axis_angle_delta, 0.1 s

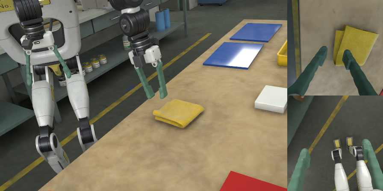R 427 71 963, 0 0 -100, 0 -100 0, 124. L 572 429 890, 15 14 -98, 70 69 20, 38. Camera 1435 287 1349, -88 10 -47, 18 98 -13

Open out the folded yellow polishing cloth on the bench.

right position: 0.0 0.0 0.0
left position: 1.3 1.0 -2.4; rotation: -0.06 -1.00 -0.02 0.2
